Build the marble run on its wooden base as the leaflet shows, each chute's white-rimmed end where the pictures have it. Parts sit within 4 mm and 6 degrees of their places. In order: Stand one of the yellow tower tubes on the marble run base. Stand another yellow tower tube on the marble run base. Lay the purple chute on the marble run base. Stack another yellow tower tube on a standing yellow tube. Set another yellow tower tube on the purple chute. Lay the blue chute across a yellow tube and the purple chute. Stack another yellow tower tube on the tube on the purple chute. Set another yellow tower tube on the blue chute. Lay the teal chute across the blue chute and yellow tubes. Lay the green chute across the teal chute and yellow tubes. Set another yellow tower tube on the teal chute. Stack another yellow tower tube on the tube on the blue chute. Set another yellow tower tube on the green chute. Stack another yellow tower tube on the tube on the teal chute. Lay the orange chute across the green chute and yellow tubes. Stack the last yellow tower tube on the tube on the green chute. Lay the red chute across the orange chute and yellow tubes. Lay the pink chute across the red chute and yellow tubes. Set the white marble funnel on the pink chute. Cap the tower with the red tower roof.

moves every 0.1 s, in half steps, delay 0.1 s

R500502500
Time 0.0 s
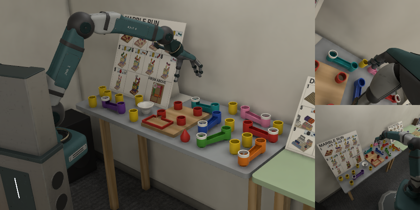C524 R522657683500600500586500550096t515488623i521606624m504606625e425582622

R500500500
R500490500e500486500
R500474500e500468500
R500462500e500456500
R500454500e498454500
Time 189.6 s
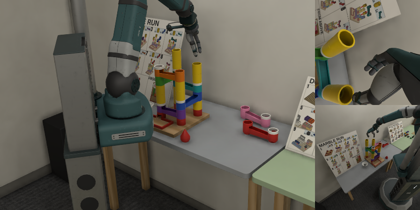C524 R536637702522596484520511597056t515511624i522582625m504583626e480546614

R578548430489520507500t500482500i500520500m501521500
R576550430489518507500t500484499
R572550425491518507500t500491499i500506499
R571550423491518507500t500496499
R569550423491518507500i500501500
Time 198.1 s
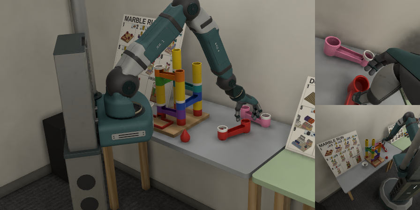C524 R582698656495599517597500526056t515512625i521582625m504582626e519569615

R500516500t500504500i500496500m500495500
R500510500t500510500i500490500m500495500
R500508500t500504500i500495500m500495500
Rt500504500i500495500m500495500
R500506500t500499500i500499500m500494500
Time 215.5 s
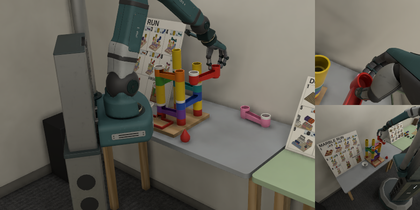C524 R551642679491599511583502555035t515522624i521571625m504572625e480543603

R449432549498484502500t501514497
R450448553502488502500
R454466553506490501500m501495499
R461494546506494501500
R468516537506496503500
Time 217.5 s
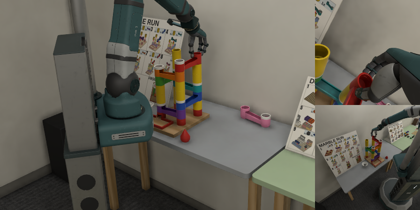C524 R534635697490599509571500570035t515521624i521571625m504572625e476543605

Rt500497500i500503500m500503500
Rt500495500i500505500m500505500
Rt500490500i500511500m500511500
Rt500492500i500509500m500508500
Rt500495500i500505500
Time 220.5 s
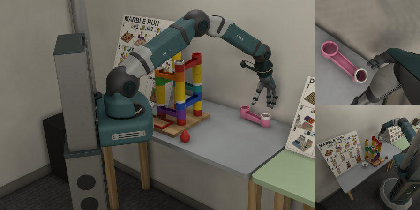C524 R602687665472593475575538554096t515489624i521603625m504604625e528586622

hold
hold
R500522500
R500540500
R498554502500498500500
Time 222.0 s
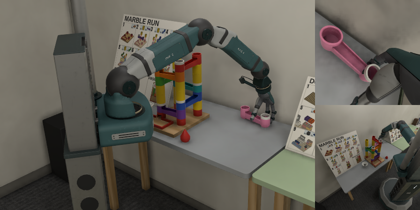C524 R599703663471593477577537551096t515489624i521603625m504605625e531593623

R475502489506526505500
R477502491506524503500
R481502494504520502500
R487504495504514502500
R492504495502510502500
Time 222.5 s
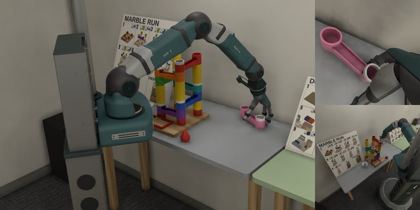C524 R593703661464593489586537535096t515489624i521603625m504605625e529587621

hold
R502504500
R502504502
hold
hold
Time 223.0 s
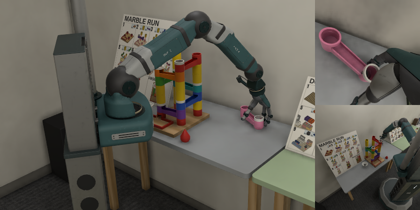C524 R592703661463592491587538532096t515489624i521604625m504605625e529587621

hold
R500486500
R500468500t500505501i500495501m500494500
R500458500502500498500t500512501i500488501m500488500
R502458504503502494500t500513501i500488500m500488500
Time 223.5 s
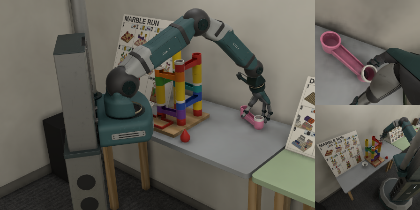C524 R592698661463593491587538532094t515492624i521600626m504602625e528584621

R502472516507502491500t500511500i500491499m500488500
R503488528510502485500t500509499i500491499m500488500
R502500536514502479500t500510500i500489500m500488500
R502504538517502476500t500501500i500498500m500499500
R500504536519502476500t500508500i500494500m500498500
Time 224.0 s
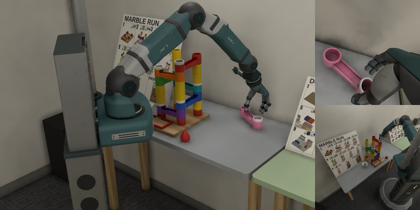C524 R593693668475597501592523533058t515509625i521583625m504582625e524578621

R496502534516500480500t500503500i500497500m500497500
R495500528514500483500
R496500520512502485500t500502500i500498500m500499500
R495500513509502489500t500510499i500493499m500497499
R495500512507500493500t500503500i500498500m500498500
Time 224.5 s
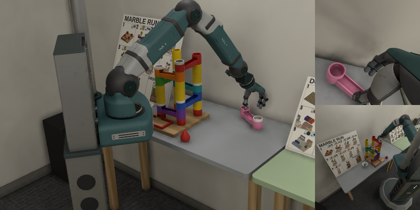C524 R593692675492599514594503534051t515514625i521579625m504580626e521576622

Rt500499500i500502500m500499500
R500504502
hold
hold
R498520500
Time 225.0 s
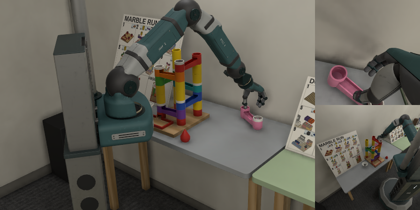C524 R593692677494599516594500534050t515515625i521579625m504579625e520576623

R498538498
R498550498
R500552498
R498550498
R500544500t500505500i500495500m500495500
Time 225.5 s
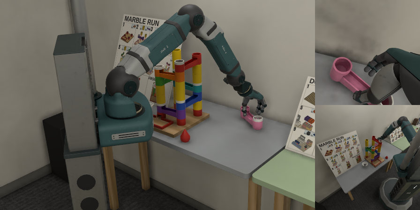C524 R593702676494599516594500534050t515514624i521580625m504579625e523581625

R500532500
R500520500t500511500i500490500m500490500
R500510500t500511500i500488500m500489500
R500508500t500502500i500499500m500499500
Rt500507498i500496499m500497499
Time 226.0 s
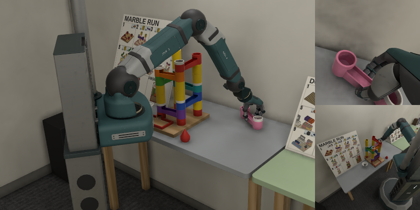C524 R592707676494599516594500534028t515525625i521568625m504568626e525586626

R500506500t501513496i500493498m500496498
Rt501518495i500488497m500493498
Rt501515496
hold
hold
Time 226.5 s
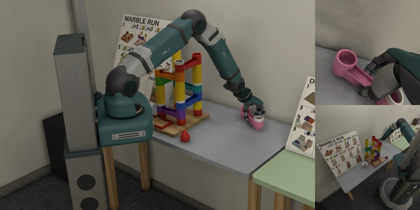C524 R593708676494599516594500534025t515527624i521568625m504567625e526586626

R498484502
R495462506
R486440517500496500500
R477426526500494500500
R468416535498492502500
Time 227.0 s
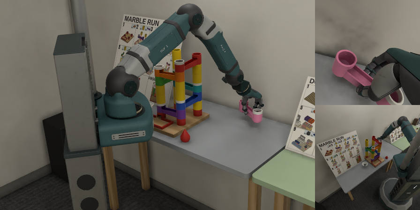C524 R590698679494599516593500536025t515527624i521567625m504567625e523581625

R460412540498490504500
R455412542498488502500
R451414543498488502500
R449416543498488502500
R449416543498488502500
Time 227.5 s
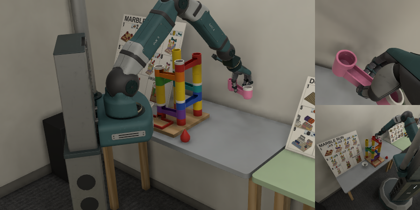C524 R579674689491599514589502545025t515527624i521567625m504567625e510566623

R448414539500488500500
R446410536500488500500
R446410534500488500500
R446412534500488500500
R440416536500486498500
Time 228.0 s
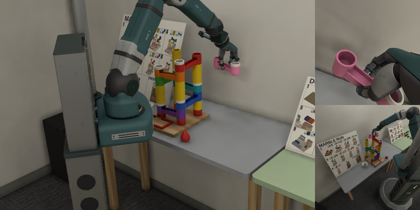C524 R566649698490599512584502554025t515527624i521567625m504567625e496555619

R434420535500486498500
R426426532500486500500
R419432528500484500500
R411440523500484500500
R408448516500484500500
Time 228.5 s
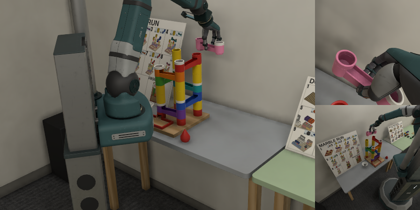C524 R547629705490599511576500565025t515527624i521567625m504567625e484547613

R410462511500484500500
R419478505498486500500
R433496505500488502500
R445514504500492502500
R466526502500494502500
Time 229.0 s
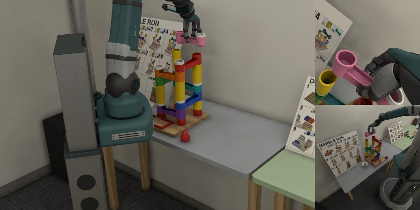C524 R527621707489599510567500574025t515527624i521567625m504567625e474543605

R482530502
R494522501
hold
R498504500
hold
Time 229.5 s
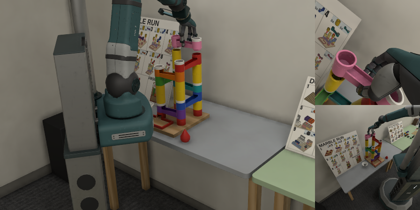C524 R523625707488599509565501576025t515527624i521567625m504567625e473543606

hold
hold
R498510498
R498516496
R498520498
R500520498
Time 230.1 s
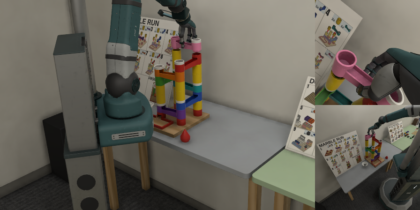C524 R523627706488599509565501576025t515527624i521567625m504567625e473543606

R500522498502500498500
R500522498t502511497i499492498m500496499
R500516498502500498500t501504500i500497500m500499500
R500510500t500499500i500501500m500501500
Rt500497500i500503500m500503500
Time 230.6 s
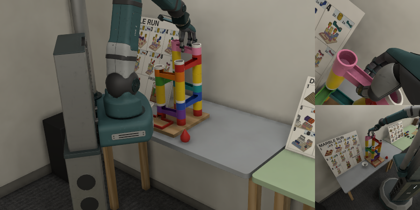C524 R523631706489599511565499576026t515526624i521568625m504568625e474543607

Rt500495500i500505500m500505500
Rt500488500i500512500m500511500
Rt500490500i500509500m500509500
Rt500493500
Ri500501500
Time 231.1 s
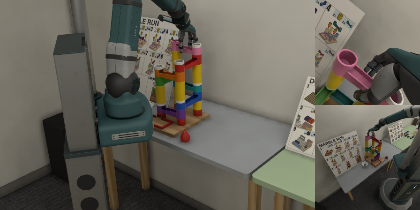C524 R523631706489599511565499576048t515516624i521579625m504578625e474543607

R500494500
R500476500
R498458500500498500500
R494448501
R483448508498492498500
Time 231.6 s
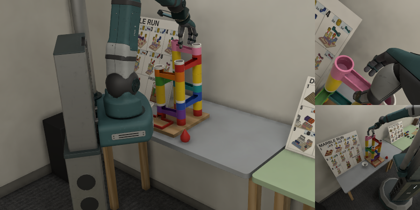C524 R523625706489599510565499576050t515514624i521579625m504579625e473543605

R464456516497482494500
R449464525495476491500
R439470530495470489500
R430480533495468489500
R426496534495466489500
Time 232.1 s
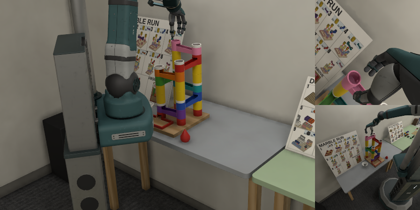C524 R512613711495600505548498588050t515514624i521579625m504579625e470542603

R424518534495464487500t500490500i500511500m500511500
R424546532495464487500t500478500i500522500m500522500
R427568528495468489500i500520500
R431586525497470490500
R437594522499472490500
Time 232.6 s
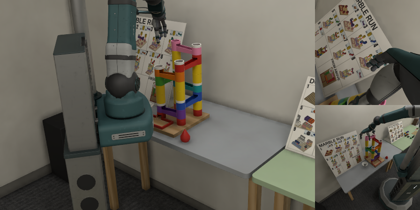C524 R493623719505600501519498598090t515494624i521600625m504599625e468543608

R442598512499476492500
R445600504499478492500
R448600496499478492500
R450600493499480492500
R451602489499482494500
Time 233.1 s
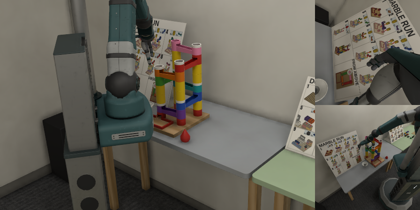C524 R480648721514599501496499600094t515492624i521601625m504601625e467546618

R459604488498484496500
R471606487500490496500
R483604490500494498500
R490602495
R494594499
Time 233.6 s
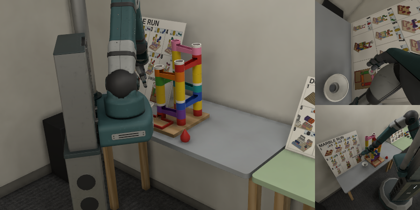C524 R472675718517598502486501599094t515492624i521601625m504601625e466553632

R498582500
R500564500502500500500
R500546500
R500530500
R500516498
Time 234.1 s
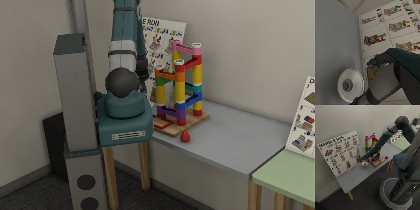C524 R472692718517598502486500599094t515492624i521601625m504601625e467563644

hold
hold
hold
R498518502
R498534504
R498540502
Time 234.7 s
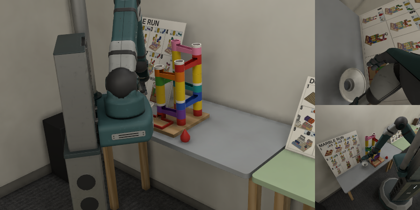C524 R472694718517598503486500599094t515492624i521601625m504601625e467565646

R500538500t500506500i500495500m500495500
R500528500t500506501i500497501m500498500
R500518500t500505500i500496500m500495500
R500510500t500502500i500495500m500499500
Rt500504500i500497500m500498500
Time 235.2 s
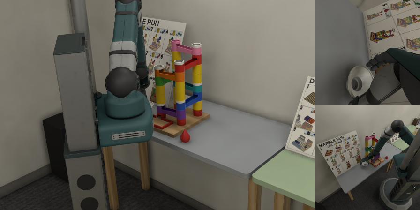C524 R472701719517598502486500599086t515497625i521598626m504598625e467570650

R500506500t500504500i500498500m500495500
R500508500t500505500i500497500
Rt500505500m500495500
Rt500501500m500495500
Rt500503500i500501500m500499500
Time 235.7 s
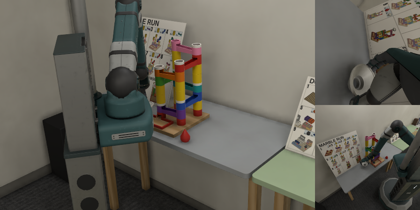C524 R472702719517598503486500599076t515502624i521593626m504593625e467571651

Rt500507500i500498500m500498500
R500500500t500512500i500495500m501498500
R502482500m501496500
R502462502t500512500i500493500m500494500
R506438503
R510418503498502500500
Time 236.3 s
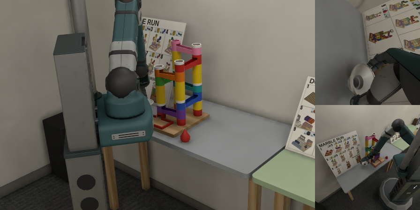C524 R472698719517598503486500599073t515504624i521592625m504592625e467568648

R516402504
R518394502498504500500
R520392502
R522394502498504500500
R524398503
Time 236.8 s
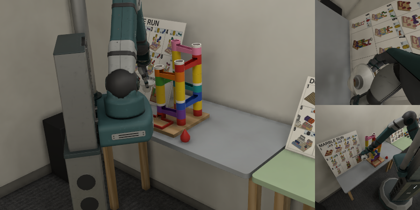C524 R476671720518598501488501599073t515504624i521591625m504592625e467554632

R526398503500502498500
R528398505500502498500
R527396509498504498500
R529394507
R532394505498504500500
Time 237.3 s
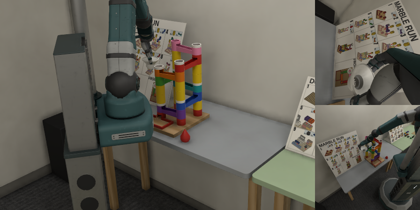C524 R482643721519598500491501600073t515504624i521591625m503592625e467546617

R538400504498506500500
R546404501498510500500
R559412496500514502500
R570422489500516502500
R574440484502516500500
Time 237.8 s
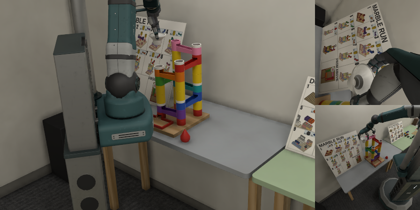C524 R493615721518598498499503600073t515504624i521591625m503592625e467543610

R572462482504516500500
R564488481504516500500
R552512483502512500500
R534526487
R517530494500504500500
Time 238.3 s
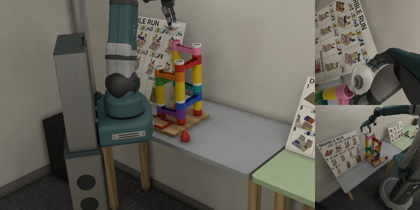C524 R509607717517598497513500599073t515504624i521591625m503592625e470543607

R506522497502502500500
hold
hold
hold
R500506496497492494500
